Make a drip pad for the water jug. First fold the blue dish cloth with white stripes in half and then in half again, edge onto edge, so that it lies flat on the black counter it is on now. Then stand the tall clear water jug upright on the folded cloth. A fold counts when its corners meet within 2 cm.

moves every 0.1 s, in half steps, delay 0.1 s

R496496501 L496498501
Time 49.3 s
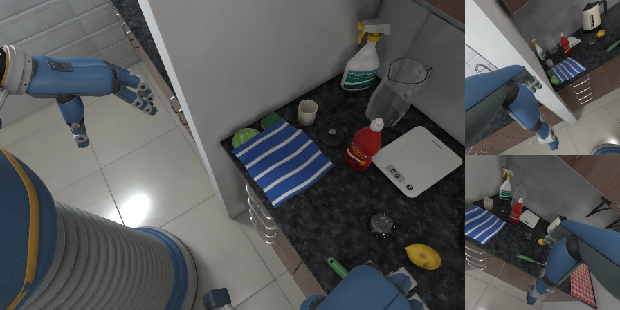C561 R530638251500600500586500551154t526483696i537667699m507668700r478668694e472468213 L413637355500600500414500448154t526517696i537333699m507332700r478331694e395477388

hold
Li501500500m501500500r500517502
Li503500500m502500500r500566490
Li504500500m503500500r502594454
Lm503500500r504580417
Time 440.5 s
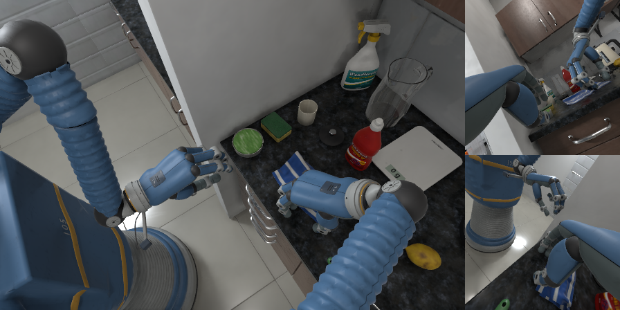C561 R530701309495600496422498563064t526530698i542619700m511619700r482565606e489618224 L471689342565564540445577467034t526455698i542395700m511396699r481436606e398578354

R496520499
hold
R496502499500500500500
Rt500501500
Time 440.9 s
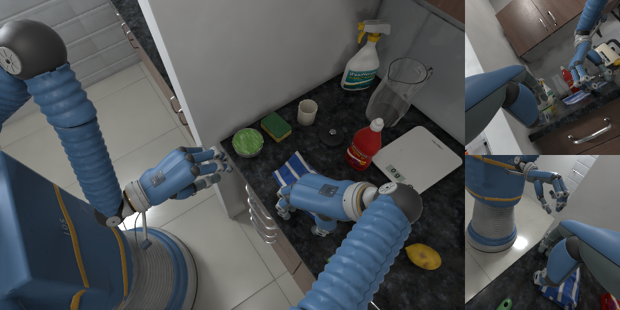C561 R530705309494600495422499563063t526530698i542619700m511619699r482565606e489620225 L471689342565564540445577467034t526455698i542395700m511396699r481436606e398578354

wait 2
R501500504499500498500t501501500
R506500508497502497500
R509500513
R513500516497504497500m500501501
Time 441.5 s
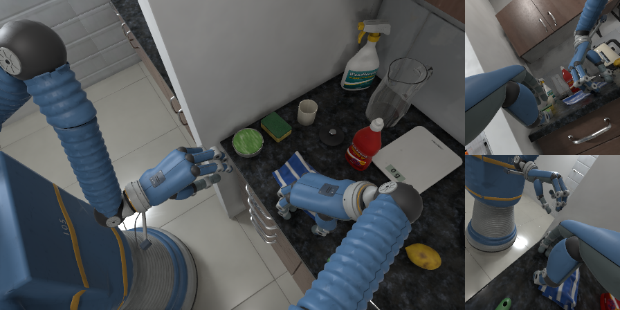C561 R531705309495600495422499563063t527531698i542619700m511619699r482565606e489620225 L471689342565564540445577467034t526455698i542395700m511396699r481436606e398578354

R513502516499506498500
R515502514499506498500
R513502514499506498500
R513502514499506498500
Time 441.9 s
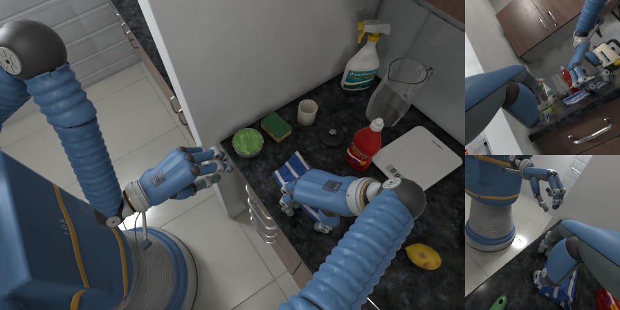C561 R533704311494600494424499565063t527531698i542619700m511619699r482565606e489621229 L471689342565564540445577467034t526455698i542395700m511396699r481436606e398578354

R513500514499506498500
R514500512499506498500
R508500508
R505500505499504498500
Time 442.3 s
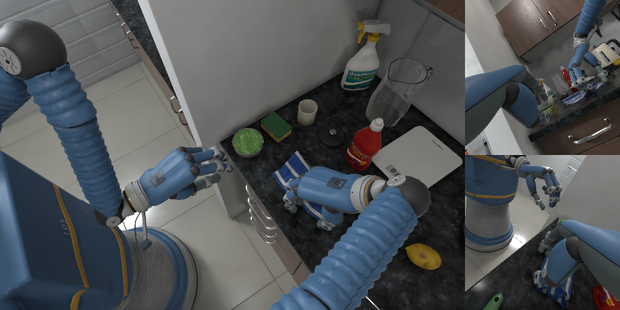C561 R536704313494600495426499567063t527531698i542619700m511619699r482565606e489622233 L471689342565564540445577467034t526455698i542395700m511396699r481436606e398578354

Rm499501501
hold
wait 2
R500500502
R503500505
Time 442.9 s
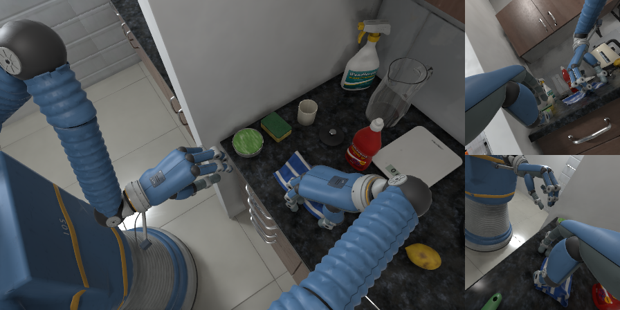C561 R536704314494600495426499567063t527531698i542619700m511619699r482565606e489622234 L471689342565564540445577467034t526455698i542395700m511396699r481436606e398578354

R505500505
R505500505
hold
hold
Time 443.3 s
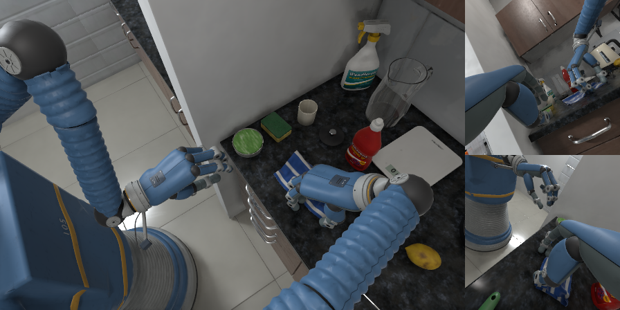C561 R537704315494600495426499567063t527531698i542619700m511619700r482565606e489623235 L471689342565564540445577467034t526455698i542395700m511396699r481436606e398578354

R498500501m500501501
R498498501
R498488501
R498476501
R499464506
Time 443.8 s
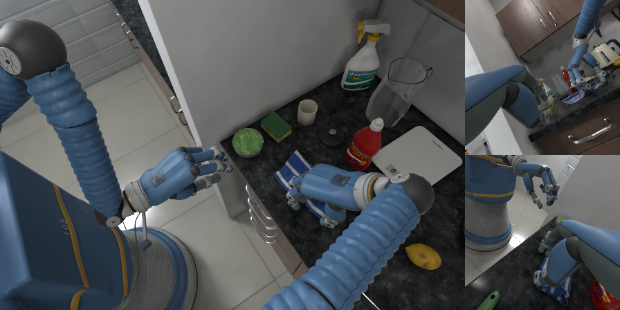C561 R538704315494600494426500568063t527531698i542619700m511620700r482565606e489623236 L471689342565564540445577467034t526455698i542395700m511396699r481436606e398578354

R497456512499502498500m500499499
R498454526501510496500
R498458541503520495500e500496508
R500464556506530493500e499492496
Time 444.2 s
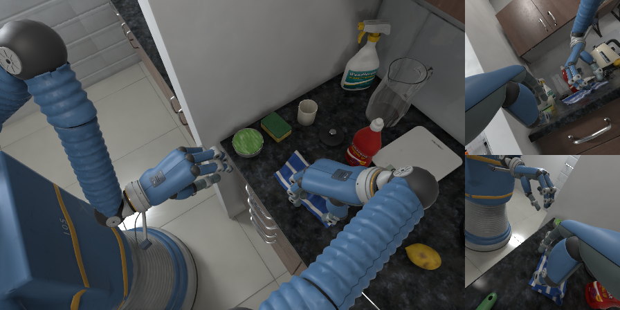C561 R538699317495600494427500569063t527531698i542619700m511619700r482565606e488620237 L471689342565564540445577467034t526455698i542395700m511396699r481436606e398578353

R501468568508536492500
R499472576508540492500
R497476578510538492500
R496482557508528494500
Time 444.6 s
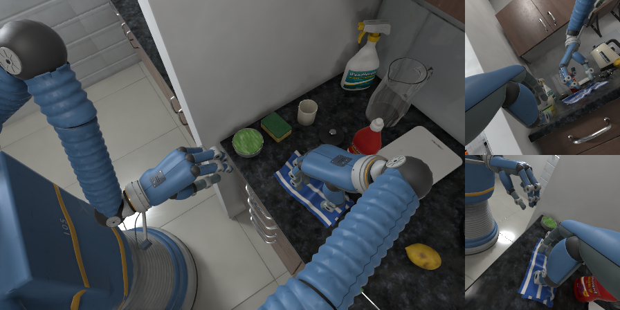C561 R539694327498600497441501580063t527531698i542619700m511619700r482565606e488616235 L471689342565564540445577467034t526455698i542395700m511396699r481436606e398578354

R498488532507516496500
hold
hold
hold
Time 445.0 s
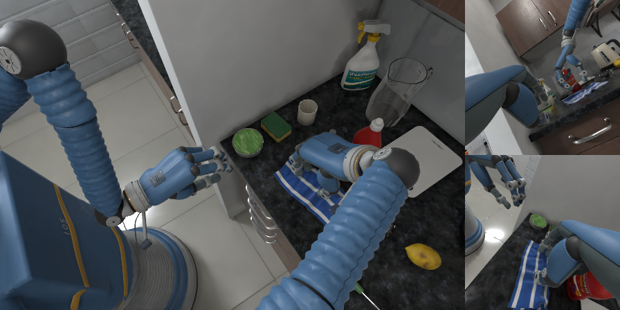C561 R539692334500600499451501587063t527531698i542619700m511619700r482565606e487613233 L471689342565564540445577467034t526455698i542395700m511396699r481436606e398578353

hold
R499496496500516498500t500508500i500490500m500491500
R505494489500530500500t500512500i500487500m500488500
R508492484500544500500t499512500i500487500m500488500
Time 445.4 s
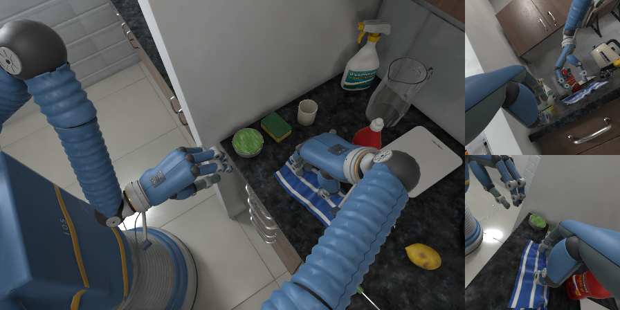C561 R539693334500600501452500588060t527532698i542618700m511618700r482565606e487613231 L471689342565564540445577467034t526455698i542395700m511396699r481436606e398578353

R511490480500548500500t499503500m500495500
R511492482500550498500t500503500m500497500
R511492482500550498500t500501499i499498499e493478447
R510492484502550499500t501507499i499496499m500496499r500500497e491476452
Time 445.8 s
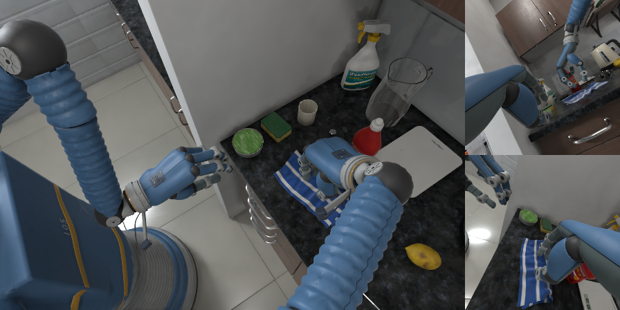C561 R542692331500600499475501597038t526542698i542605700m511607700r482565606e486607222 L471689342565564540445577467034t526455698i542395700m511396699r481436606e398578354

R510492484502550499500t500501500i500501500m500499500r500500501
R511494482502548500500r500500501
R511496482500548500500
R511498482500548500500m500501500
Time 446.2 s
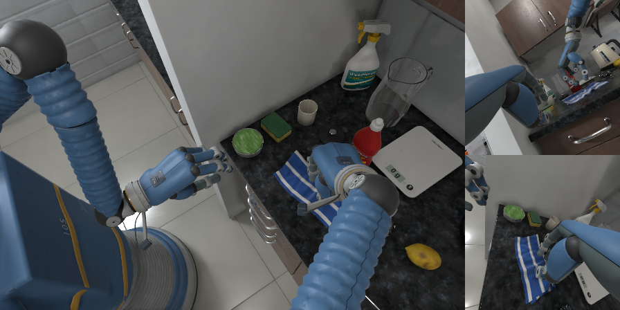C561 R544692329501600499503501600033t527545698i542604700m511604699r482565606e483601213 L471689342565564540445577467034t526455698i542395700m511396699r481436606e398578354

R511500482500548498500
R511502482500548498500
R511502482500548498500
R511506482499548498500
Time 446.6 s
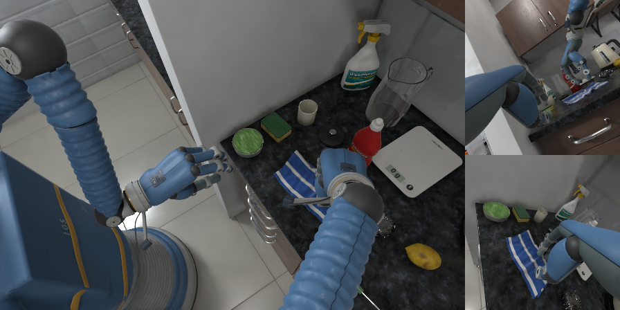C561 R546692326500600500530500595035t527544698i542605700m511605700r482565607e479592211 L471689342565564540445577467034t526455698i542395700m511396699r481436606e398578354

R511508482499550498500e467432547
R511508482499550498500e463430565
R511508482499548498500e459428580
R511510482499548498500e454428602
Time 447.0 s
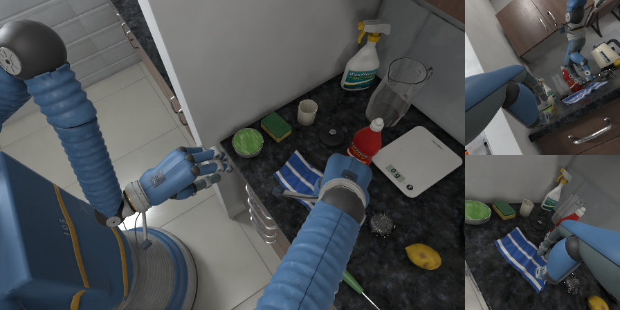C561 R548694323500600500555500583035t527544698i542605700m511605700r482565607e473580216 L471689342565564540445577467034t526455698i542395700m511396699r481436606e398578354

R510512484497546497500e452436618
R509524488497536497500
R506538491497524497500
R503542495
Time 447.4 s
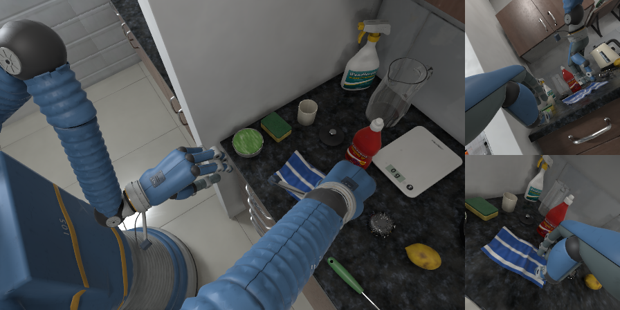C561 R550697320500600501575499567035t527544698i542605700m511605700r482565607e465568230 L471689342565564540445577467034t526455698i542395700m511396699r481436606e398578354

R499540496
R496524499
hold
R496500501
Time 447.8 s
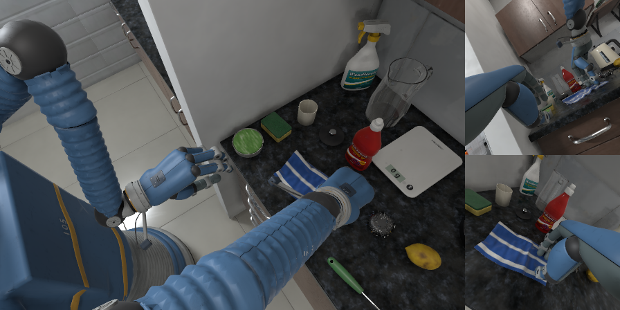C561 R551704319500600501578499563035t527544698i542605700m511605700r482565607e464568238 L471689342565564540445577467034t526455698i542395700m511396699r481436606e398578353

hold
hold
hold
hold
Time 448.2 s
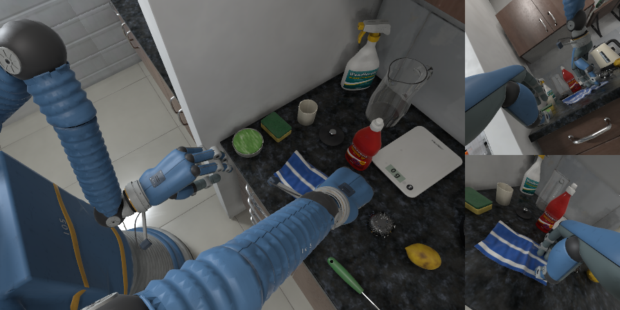C561 R551704319501600500578499563035t527544698i542605700m511605700r482565607e464568239 L471689342565564540445577467034t526455698i542395700m511396699r481436606e398578354

R496496501
R496498501
R496500501
hold
R496502501
hold
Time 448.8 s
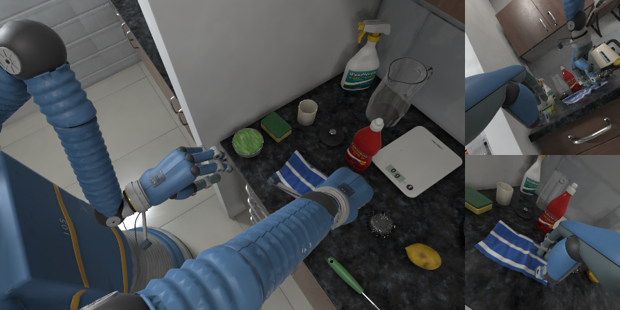C561 R551704319501600500578499563035t526544698i542605700m511605700r482565607e464568239 L471689342565564540445577467034t526455698i542395700m511396699r481436606e398578354

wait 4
R498502500i500500499
R498502500498500501500
hold
hold
Ri500500501
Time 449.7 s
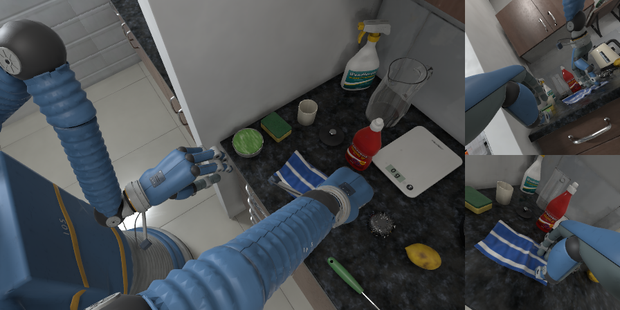C561 R551704319500600499578501563035t527544698i542605699m511605699r482565607e465569239 L471689342565564540445577467034t526455698i542395700m511396699r481436606e398578354

hold
hold
Rt500501500
hold
hold
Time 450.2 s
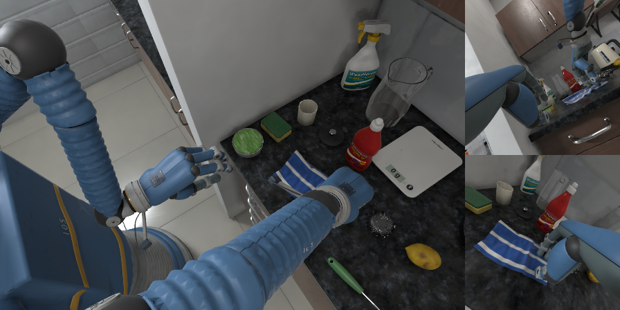C561 R551704319500600499578500563034t527545698i542605700m511605699r482565607e465569239 L471689342565564540445577467034t526455698i542395700m511396699r481436606e398578354

Rt501512500
hold
Rt501513500
hold
hold
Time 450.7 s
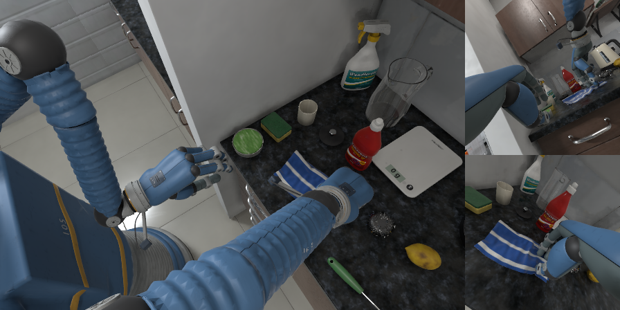C561 R551704319500600499578500563023t527556698i542605700m511605699r482565607e465569239 L471689342565564540445577467034t526455698i542395700m511396699r481436606e398578354

hold
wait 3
Ri497508500m497508499
hold
Ri497509500m497508500
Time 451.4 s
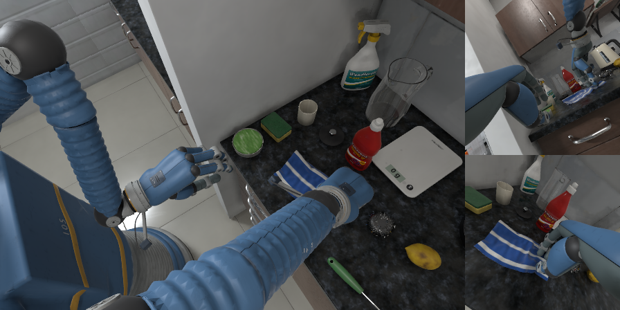C561 R551704319500600499578500563021t528559698i541606700m510607699r482565607e465569239 L471689342565564540445577467034t526455698i542395700m511396699r481436606e398578354

Ri497510500m498510501
Ri498510500m499510501
Ri499510500m500510500
Ri500508500m500507500
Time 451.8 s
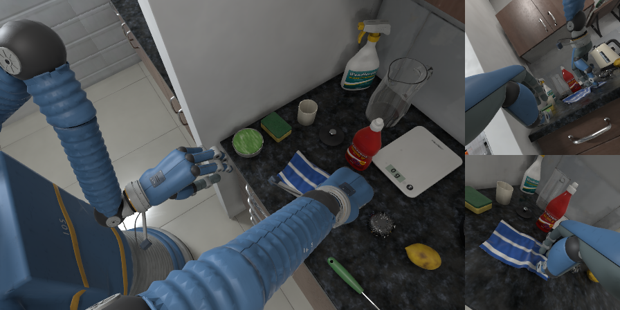C561 R551704319500600499578501563034t528559698i537618700m507619699r482565607e465569239 L471689342565564540445577467034t526455698i542395700m511396699r481436606e398578354

Ri500505500m500504500
hold
hold
R499502496500494500500
R503502488500490500500
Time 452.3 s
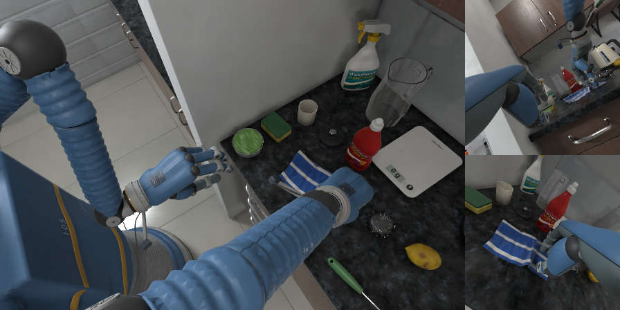C561 R551704319500600499578501563039t528560698i537625700m507625699r482565607e465569239 L471689342565564540445577467034t526455698i542395700m511396699r481436606e398578354

R506502483500484500500
R508502477500484500500
R506500477500482500500
R506500477500482500500
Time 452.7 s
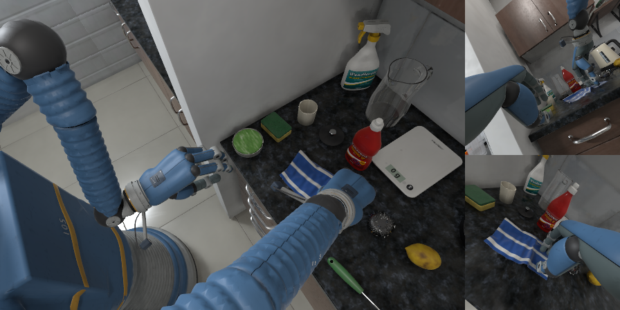C561 R552704318500600499573501568039t528561698i537626699m507626699r482565607e468572231 L471689342565564540445577467034t526455698i542395700m511396699r481436606e398578354

R504500476500482500500
R503500478500484500500
R502500482
hold
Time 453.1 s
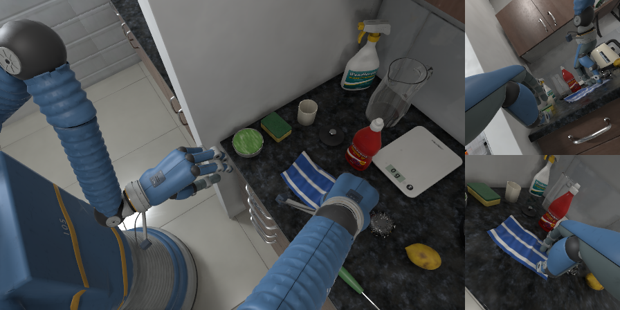C561 R554704314501600498566501575039t528561698i537626700m507626699r482565607e472578220 L471689342565564540445577467034t526455698i542395700m511396699r481436606e398578354

hold
R496500499500498502500
hold
hold
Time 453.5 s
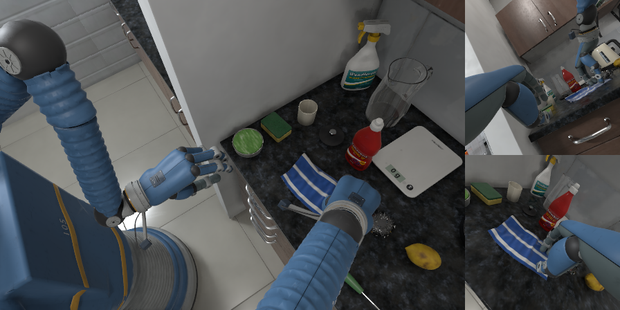C561 R554704313501600499565501576039t528561698i537626700m507626699r482565607e473580217 L471689342565564540445577467034t526455698i542395700m511396699r481436606e398578354

R496500499500500500500
hold
hold
hold
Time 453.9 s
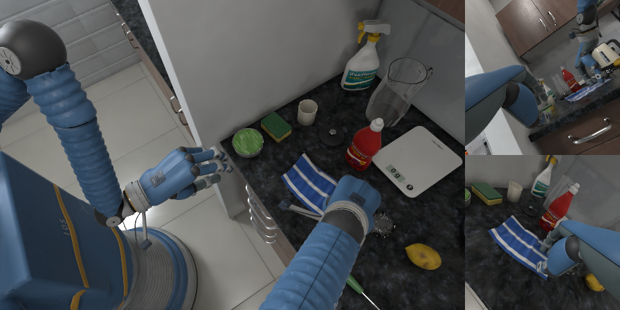C561 R554704313500600499564501577039t528561698i537626700m507626699r482565607e474580216 L471689342565564540445577467034t526455698i542395700m511396699r481436606e398578354

R496482501
R495466503
R492452506500494500500
R491450512500484500500
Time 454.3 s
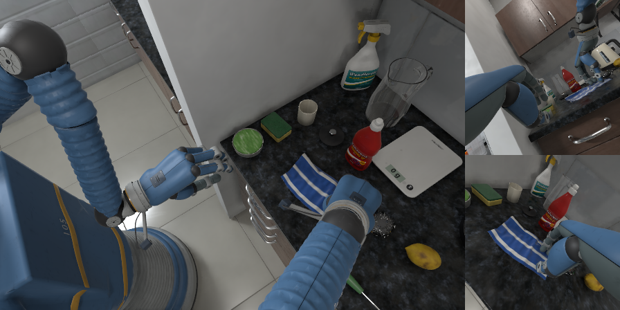C561 R554702313500600499564501577040t528560698i537626700m507626699r482565607e473580216 L471689342565564540445577467034t526455698i542395700m511396699r481436606e398578354

R488458516500472500500
R499506498500504500500
hold
hold
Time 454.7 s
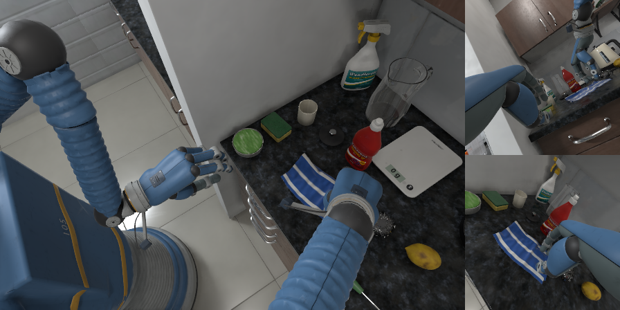C561 R554698314500600498560501580040t528560698i537626700m507626699r482565607e474582212 L471689342565564540445577467034t526455698i542395700m511396699r481436606e398578354

hold
hold
R490486508500484500500t499474500i505490500m504490500
R483476516500468500500t499470500i505499500m504499500
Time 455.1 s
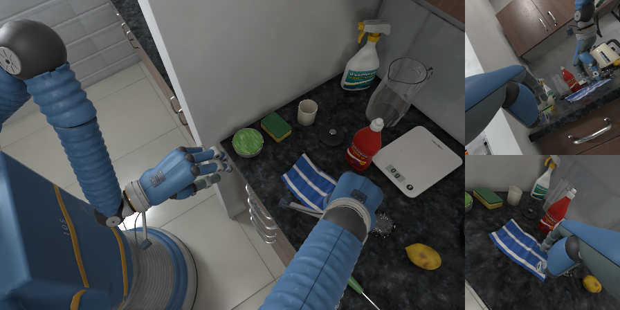C561 R554700313500600499564501577040t528559698i537626700m507626699r482565607e473579215 L471689342565564540445577467034t526455698i542395700m511396699r481436606e398578354

R482466522500456500500t499465500i504509500m503509500
R483458525502452500500t499468500i501520500m501520500
R483460527502450500500
R482464529504450501500
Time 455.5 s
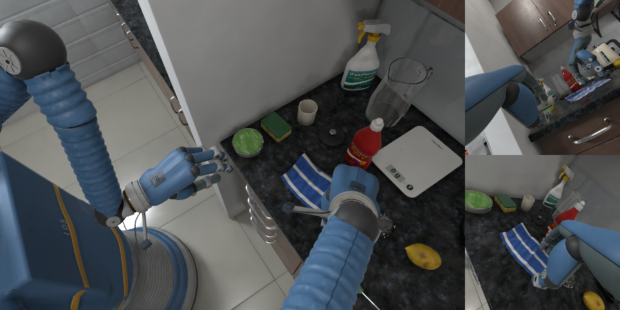C561 R552696317500600498544501590093t526517699i542636700m511636700r482565607e477587208 L471689342565564540445577467034t526455698i542395700m511396699r481436606e398578354

R483472527502450500500
R483480525504450501500
R484486523502450500500
R484492521502450500500
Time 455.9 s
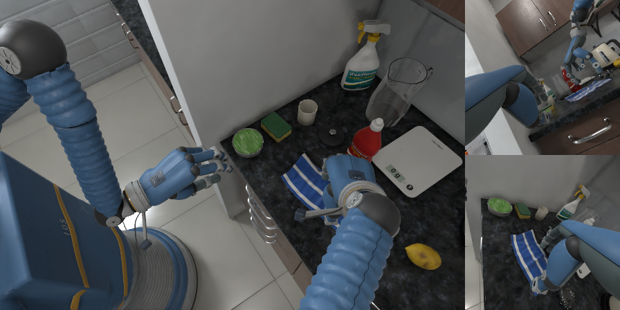C561 R549692321501600499517501598105t526509698i542640700m511640699r482565607e481597207 L471689342565564540445577467034t526455698i542395700m511396699r481436606e398578354

R484494521501450502500
R484496521501450502500
R484498521501450502500
R484502523500450500500
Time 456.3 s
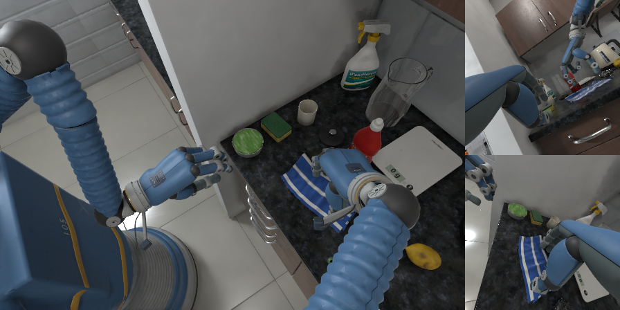C561 R547691324501600500489500599105t526509698i542640700m511640699r482565607e485605213 L471689342565564540445577467034t526455698i542395700m511396699r481436606e398578354

R484502523500452500500
R482502524500452500500
R482502524500452500500
R482502522498452500500
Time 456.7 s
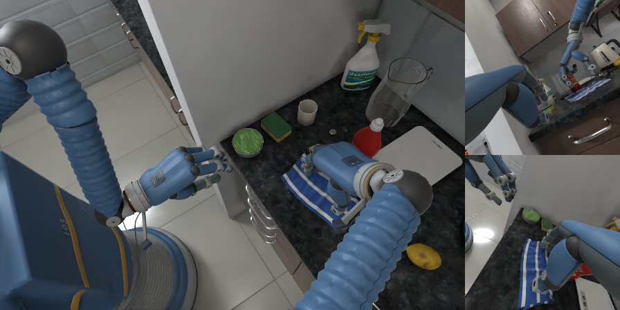C561 R545691328500600501462499593105t526509698i542640700m511640699r482565607e487612223 L471689342565564540445577467034t526455698i542395700m511396699r481436606e398578354

R485502517498466500500
hold
hold
hold
